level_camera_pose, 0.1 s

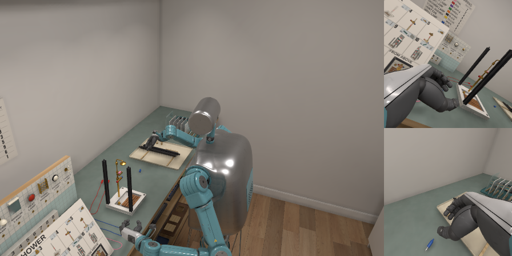R -231 954 1554, -57 80 -20, -24 6 97, 30, tips 16 24 124, 21 69 126, 4 69 125. L -221 1014 972, -4 26 96, 100 0 4, 31, tips 15 -23 125, 21 -70 125, 4 -70 125. Base. Camera 1125, 3 46 89, 100 -6 0
R442739638443580480476506597030t500500500i500500500m500500500 L445754493496526596600500504031t500500500i500500500m500500500 B500500500

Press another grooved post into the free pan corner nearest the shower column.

R445742645452587487486507599031i500501500m500501500
